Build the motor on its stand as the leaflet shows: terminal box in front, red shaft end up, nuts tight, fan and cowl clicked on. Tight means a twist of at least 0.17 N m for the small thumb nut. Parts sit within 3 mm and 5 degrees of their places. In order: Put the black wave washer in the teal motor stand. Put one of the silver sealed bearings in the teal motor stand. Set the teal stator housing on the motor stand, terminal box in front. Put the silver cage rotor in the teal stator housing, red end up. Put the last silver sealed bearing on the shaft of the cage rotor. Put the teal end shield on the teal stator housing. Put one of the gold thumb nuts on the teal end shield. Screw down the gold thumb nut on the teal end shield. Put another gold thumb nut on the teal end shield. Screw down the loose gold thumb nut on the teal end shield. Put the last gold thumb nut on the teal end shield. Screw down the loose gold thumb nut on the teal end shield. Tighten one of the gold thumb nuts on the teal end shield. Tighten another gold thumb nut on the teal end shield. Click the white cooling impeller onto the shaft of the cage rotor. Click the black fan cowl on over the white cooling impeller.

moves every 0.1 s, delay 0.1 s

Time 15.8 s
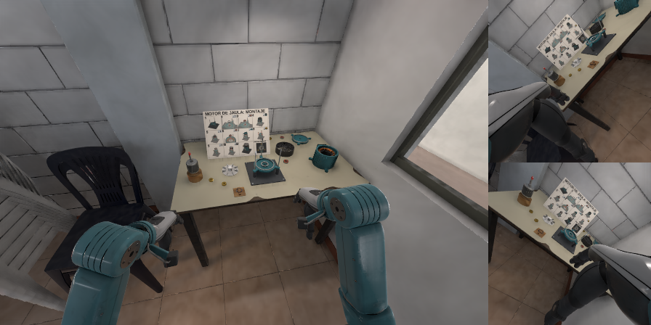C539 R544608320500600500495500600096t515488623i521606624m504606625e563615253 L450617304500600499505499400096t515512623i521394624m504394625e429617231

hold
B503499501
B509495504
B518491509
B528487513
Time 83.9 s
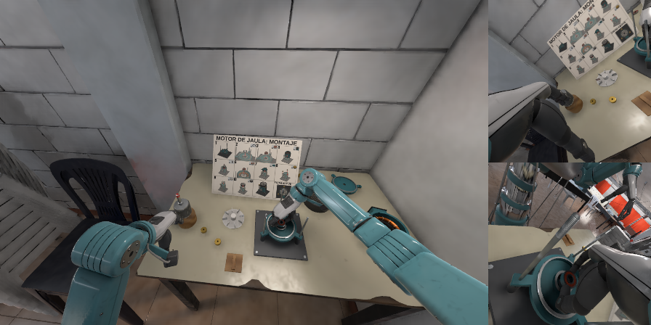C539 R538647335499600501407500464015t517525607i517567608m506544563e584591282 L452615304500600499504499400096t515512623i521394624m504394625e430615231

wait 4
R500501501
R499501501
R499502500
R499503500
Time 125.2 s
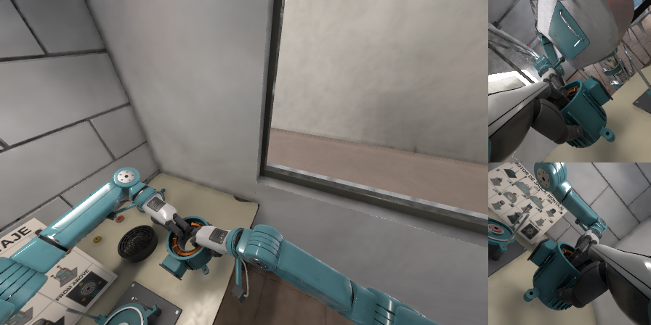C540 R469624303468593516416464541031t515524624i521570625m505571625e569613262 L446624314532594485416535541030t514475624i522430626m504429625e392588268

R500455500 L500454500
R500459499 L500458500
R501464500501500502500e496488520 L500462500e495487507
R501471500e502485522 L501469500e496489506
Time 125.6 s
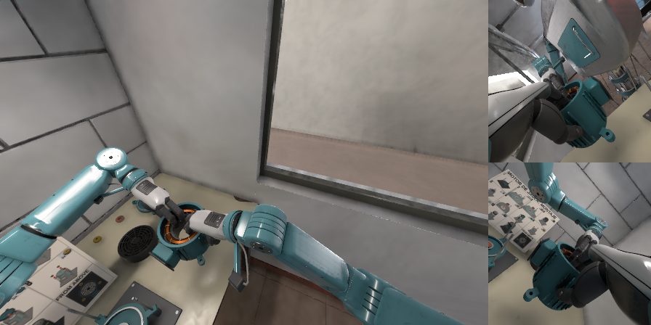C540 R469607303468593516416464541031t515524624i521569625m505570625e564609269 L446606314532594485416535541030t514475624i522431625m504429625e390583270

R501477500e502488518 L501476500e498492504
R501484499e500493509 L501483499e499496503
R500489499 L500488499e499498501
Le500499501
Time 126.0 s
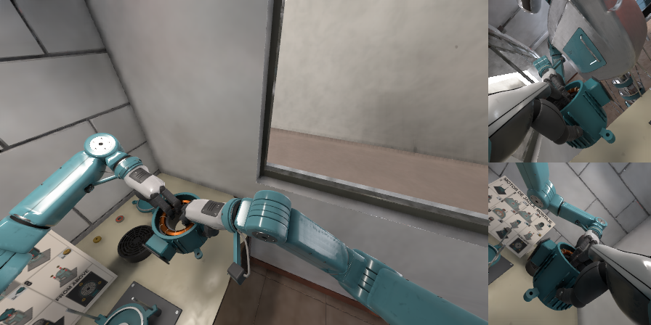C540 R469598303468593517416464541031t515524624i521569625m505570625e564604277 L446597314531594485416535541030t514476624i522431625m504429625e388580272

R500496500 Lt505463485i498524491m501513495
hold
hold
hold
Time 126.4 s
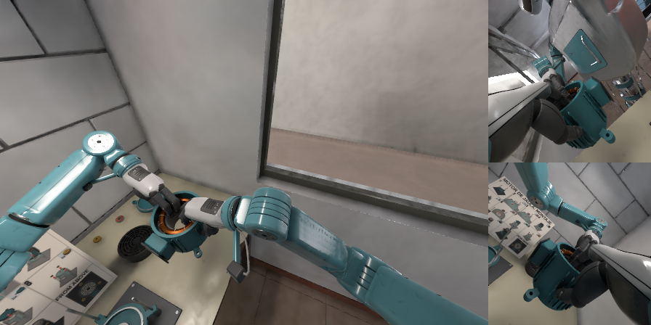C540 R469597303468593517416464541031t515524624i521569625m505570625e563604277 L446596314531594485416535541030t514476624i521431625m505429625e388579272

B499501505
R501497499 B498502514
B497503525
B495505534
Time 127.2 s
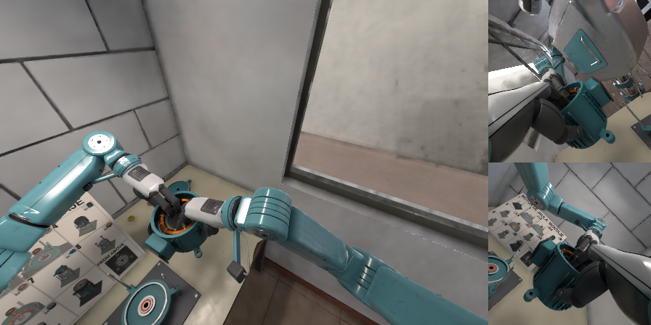C540 R464596303467593516415464539030t515524624i521569625m505570625e561602278 L442595313532594486415535539030t514476624i521431625m505429625e386578272

B489510569
Lt506463485 B489510574
B489510577
R501497499501500502500 B488511578
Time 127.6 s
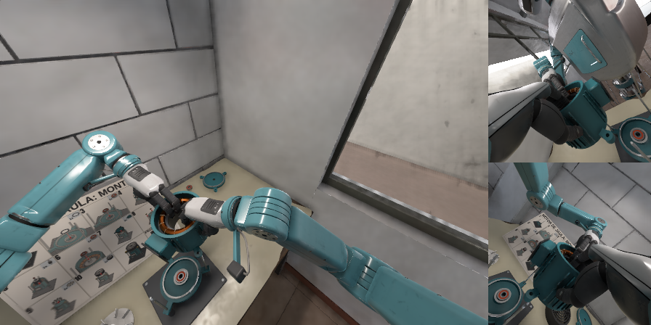C539 R469595300467593515415464537030t515524624i521569625m505570625e567602277 L447594310532594486414535537030t514476624i521431625m505429625e393577270

B488511578
B488510577
B489510575
B489510571
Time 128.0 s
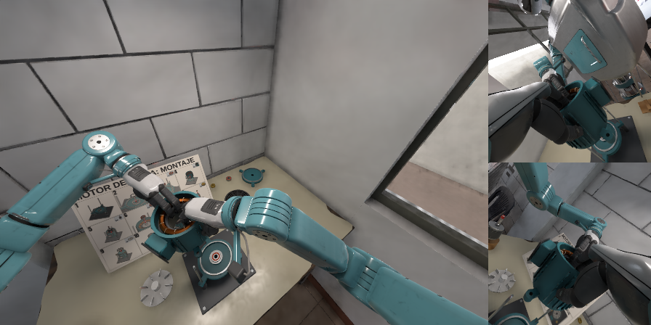C539 R467595302467593515415463538030t515524624i521569625m505570625e565601278 L444594312532594486414535538030t514476624i521431625m505429625e390577272

B490509566
B491508560
R501496499 B492507553
B493506545
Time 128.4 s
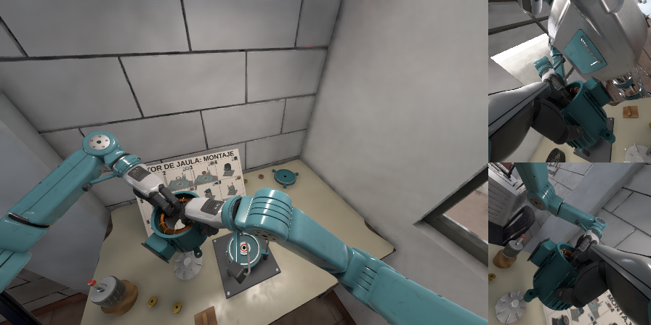C539 R472593299467593516415463538030t515524624i521569625m505570625e569600274 L450592309532594486415535538030t514476624i521431625m505429625e395575268

B495505537
B497504528
B498503518
B499502508
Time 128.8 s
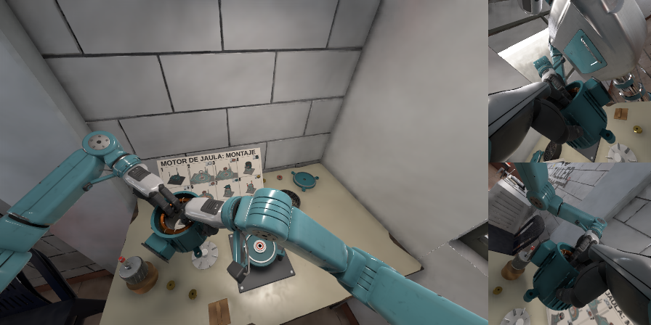C539 R471591304467593517416463540031t515524624i521569625m505570625e566598278 L449591314532594485416535540030t515476624i521431625m505429625e392574273

hold
hold
hold
hold
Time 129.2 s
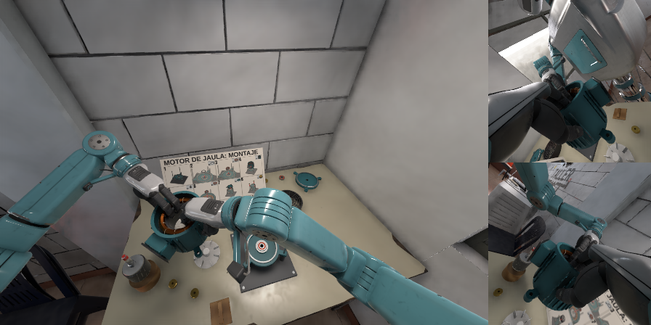C539 R472591304467593517416463541031t515524624i521569625m505570625e566598278 L450591315531594485416535541030t515476624i521431625m505429625e392574273

hold
R505496500501499501500e507497503 L503496499500499500500
R511496501501497501500e516493506 L508496499500497500500
R520496504501493501500 L516497498500493499500
R528497506500490501500 L524497498500490499500
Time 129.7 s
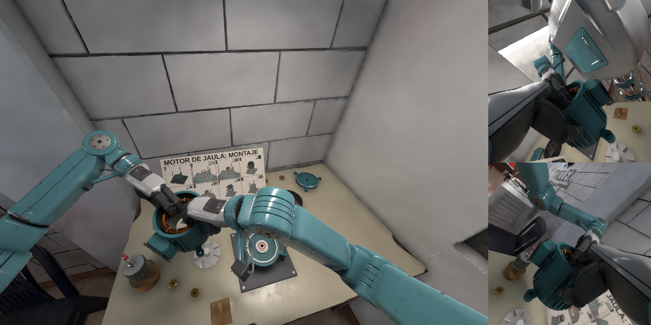C539 R472593304467593516415464538030t515524624i521569625m505570625e568599280 L449593314531594486414534539030t515475624i521431625m505429625e390576272

R537497509500487501500 L532497497500487499500
R543496511500485501500 L538498496500485499500t507463485m499513495
R546496512500484501500 L542498496500484499500
R547496513500484501500 L543497496500483498500
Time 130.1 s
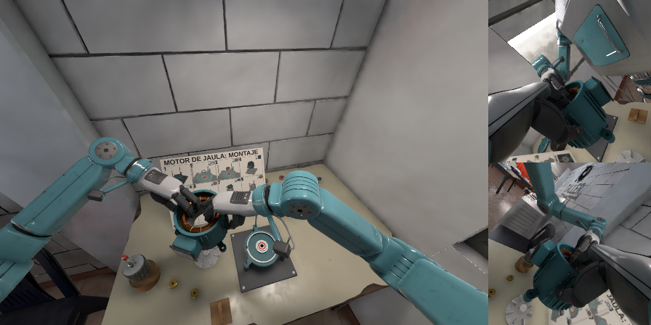C539 R488591308466593510410464523030t516524624i521569625m505570625e586591280 L464591314533594492409533524030t515475624i521431625m505429625e392577271

R546495513500484502500t505535487m499488496 L544497496500483498500
R545495512500483502500 L544497496500483498500
R545495512500483501500 L545497497500483498500
R544495512500484501500 L544497497500483498500
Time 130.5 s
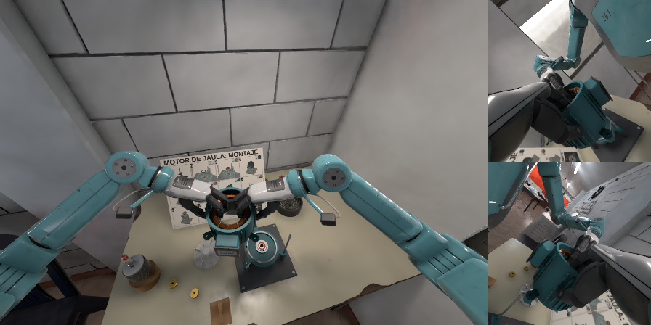C539 R507591313464593502407464501031t515524624i521569625m504570626e601583277 L482591313534594500406534502030t516475624i521431625m504430625e396581271

R539495511499485501500 L540498497501484499500
R534496509499487501500 L535498497501486499500
R525499506499490501500 L526500498501490498500
R517501504500494501500 L517503498501493498500t504464485m500512496
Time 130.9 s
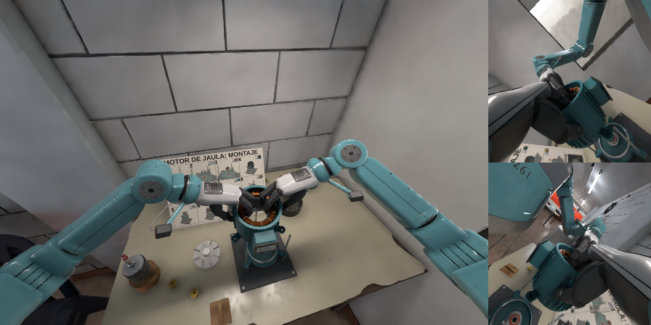C539 R524591317465593493409464480031t515524624i521569625m504570626e605579278 L499591312533594508408534481030t516475624i521431625m504430625e404585275

R509502501500497501500 L508504499
R503502500 L502503499
R501500499
L499499500
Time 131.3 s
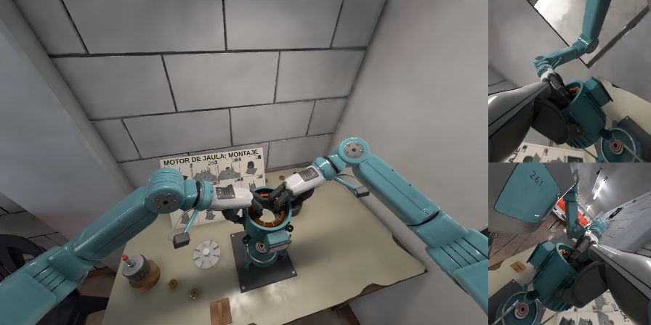C539 R528593318465593492410464474031t515524624i521569625m504570626e605579278 L504594311533594511410535476030t515475624i521431625m504429625e408588274

hold
hold
hold
R501498500495501501500 L500499500496500499500
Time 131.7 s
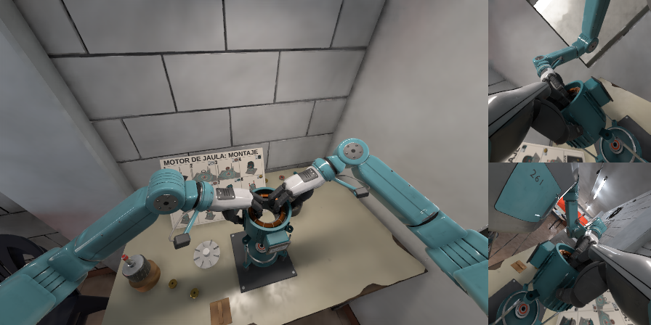C539 R528594318465593492410465475031t516524624i521569625m504570626e605579277 L504594312533594511410535476030t515475624i521431625m504429625e408588274

R502500500491501500500 L500501501492500498500
R502501501491501500500 L501502501491500498500
R502501500492501501500 L500502501492500498500
R501499499
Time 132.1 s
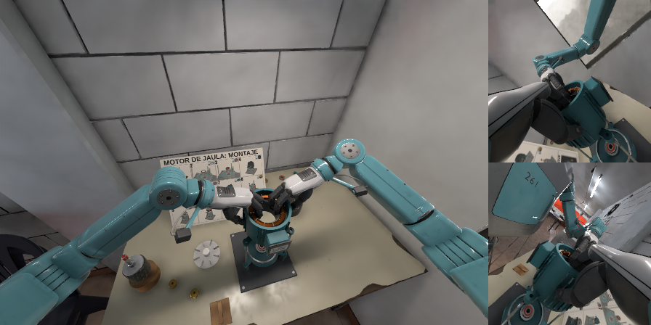C539 R529595318467593484409464479031t515524624i521569625m504570626e604579278 L505595312534594502410534473030t515475624i521431625m504429625e409588275

R500497499498500501500
L499497499500500499500
hold
L500498499
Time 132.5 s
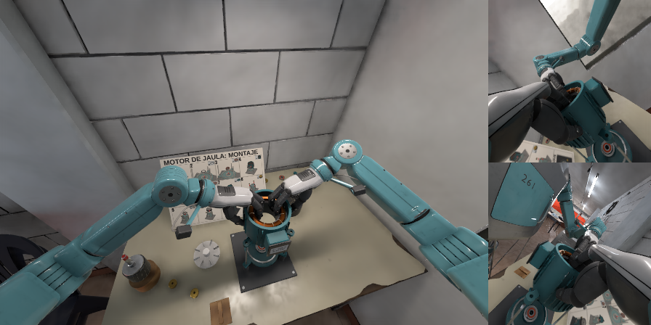C539 R529596318467592480409463481031t515524624i521569625m504570626e603579279 L505596312535594498410533472030t515475624i521431625m504429625e409588275

hold
hold
hold
R501496500498500502500 L500498499498499499500
R501497501497500502500 L500498499497499499500
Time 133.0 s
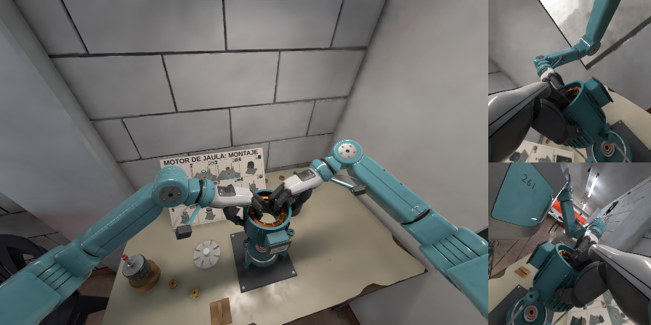C539 R529596318467592480409463481031t515524624i521569625m504570626e603579279 L505596312535594498410533472030t515475624i521431625m504429625e409588275

R500497501497500501500
R500496500
hold
R501495499500500502500
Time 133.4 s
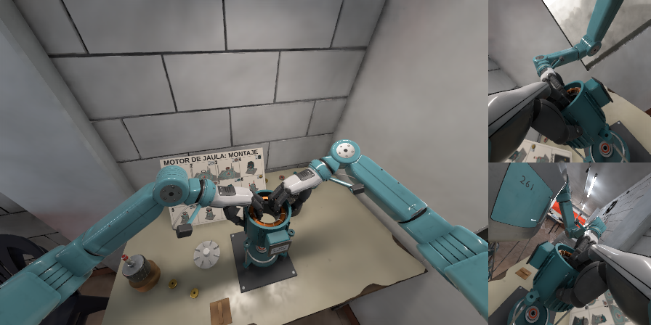C539 R529596318467592477409463481031t515524624i521569625m504570626e602579280 L505596312535594496410533471030t515475624i521431625m504429625e409588275

hold
Rm500487494 Lt504464486
R500496500
hold
hold
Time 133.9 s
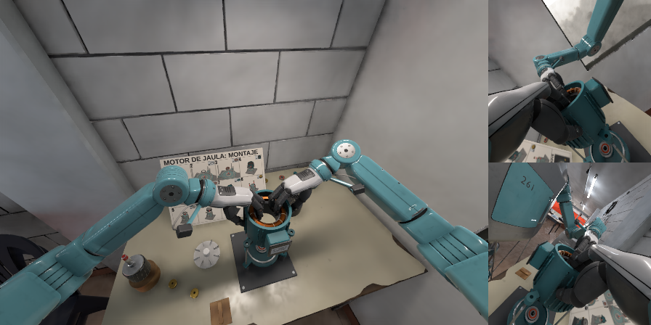C539 R529596318467592478409463481031t515524624i521569625m504570626e602579279 L505596312535594496410533471030t514475624i521431625m504429625e409588275

L499498499
R500496500498501501500 L499498500499500499500
R500497500 L499499500
R500498500 L499500499
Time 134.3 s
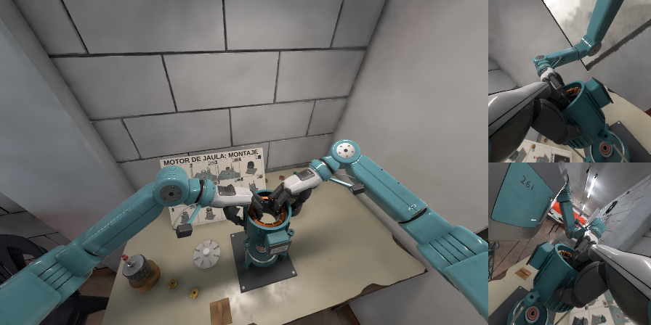C539 R529596318467592477409463482031t515524624i521569625m504570626e602579280 L505596312535593496410532470030t514475624i521431625m504429625e409588275

R501500500 L499502499
R501501500 L499503499
R501501500 L499503499
R501501500 L499502499
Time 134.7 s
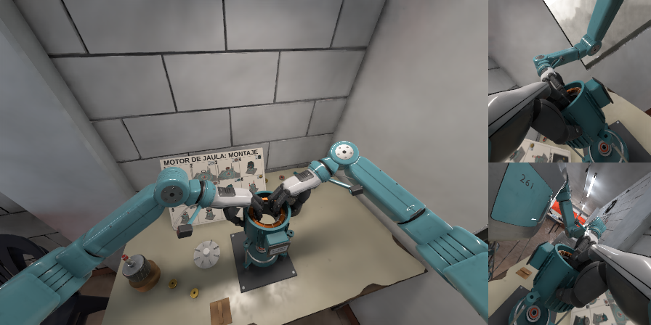C539 R529598318468592477409463482031t515524624i521569625m504570626e602580279 L505598312535593495410532470030t514475624i521431625m504429625e409589275

R501500499 L499502499
R501501499 L499503499
R501501500 L499503500
R501501500 L499503500
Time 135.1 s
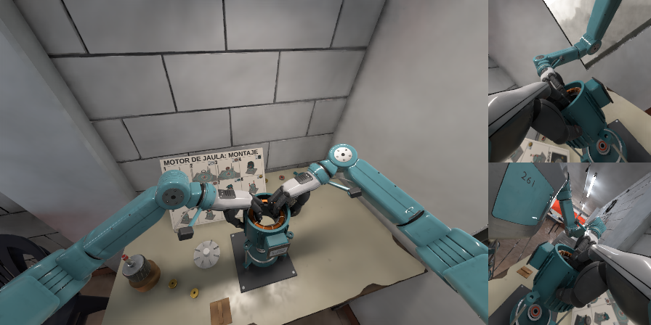C539 R529600318467592477409463482031t515524624i521569625m504570626e602580279 L505600312535593495410532470030t514475624i521431625m504429625e409590274

R501500500 L499502500
R501500500 L499503500
R501500500 L499502500
hold
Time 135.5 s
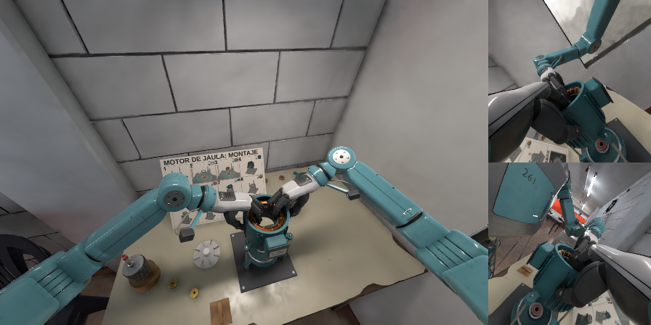C539 R529602318468592477409463482031t515524624i521569625m504570626e602581279 L505602312535593495410532470030t514475624i521431625m504429625e409590273

hold
hold
R501499499 L499501500
R501503499 L499505500
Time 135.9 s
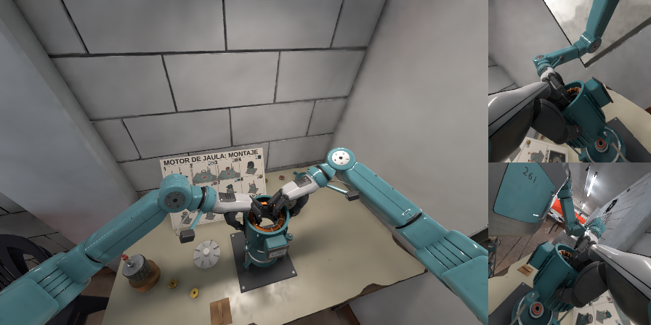C539 R529603318468592477409463482031t515524624i521569625m504570626e602581278 L505603312535593495410532470030t514475624i521431625m504429625e409591273

R502509500 L499511500
R502513500 L499515500
R502516500 L499518500
R502517500 L498519500
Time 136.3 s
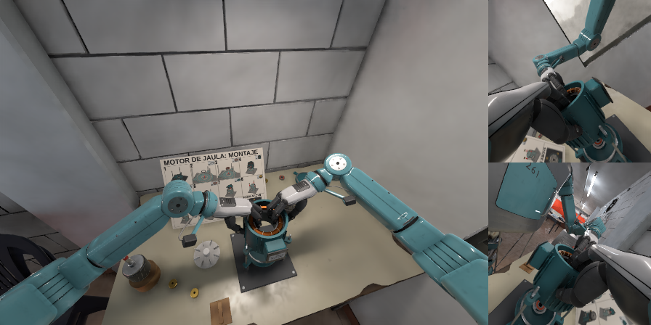C539 R529609318467592477409463482031t515524624i521569625m504570626e601583277 L505609312535593495410532470029t514475624i521431625m504429625e409592271

R502517500 L498519500
R501516500 L498519500
R502516500t504533487 L498518500
R502516500 L498518500
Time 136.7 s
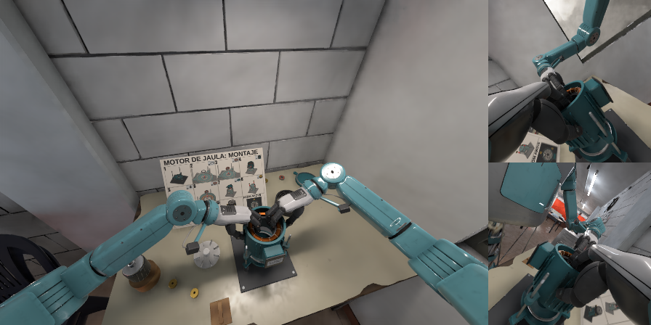C539 R529617318467592477409463482031t516524624i521570625m504571626e599586276 L505617312535593495410532470029t515475624i521431625m504429625e409595268

R502515500 L498517500
R502514500 L498515500
R502509500 L498510500
R502504500 L498505500
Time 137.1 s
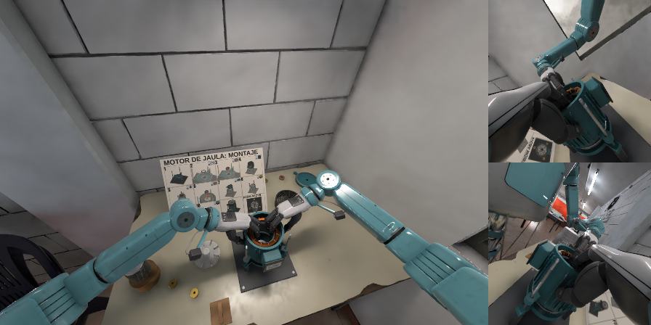C539 R529625318467592476409463482031t516525624i521570625m504571626e597588275 L505625312535593495410532470029t515474624i521431625m504429626e410597265

hold
hold
hold
L498498500
R503498500 L498500500
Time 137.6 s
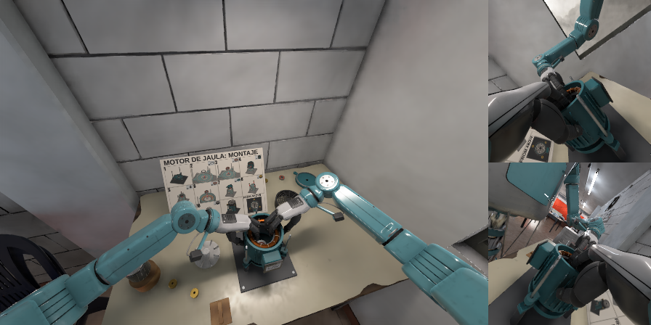C539 R529627318467592477409463482031t516525624i521570625m504571626e597589275 L505626312535593495410532470029t515474624i521431625m504429626e410597265

R503500500 L498501500
R502501500 L498503500
R502501500 L498503500
R502502500 L498503500
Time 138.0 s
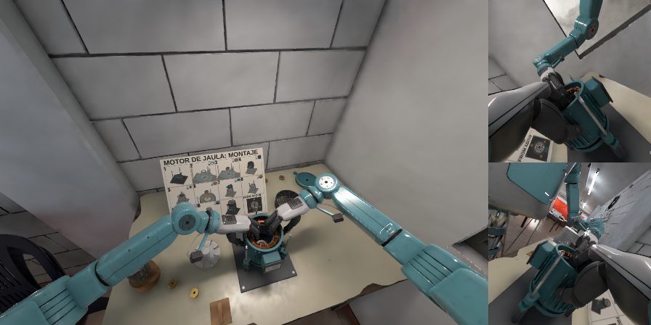C539 R529628318467592477409463482031t516525624i521570625m504571626e596589275 L505628312535593495410532470029t515474624i521431625m504429626e410597265

R503501500 L499503500t503466486m501514495
R503501500t503533488i500476491m500486494 L499503500
R502501500 L498503500
R502503500 L498505500
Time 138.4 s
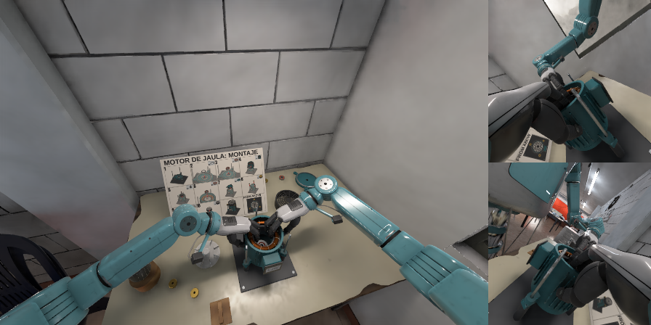C539 R529630319467591477409463482025t517528623i521568625m504569625e596590275 L505630312535593495410532470025t515472624i521432625m504430625e411598264

R501497500501500501500t502531488i498474490m501485494 L499497500500500500500t502467487i500526491m500516495
R501497500500500501500 L499496500
hold
Rt502534486i501476492m500486496 Lt503466486i497524491m500514495
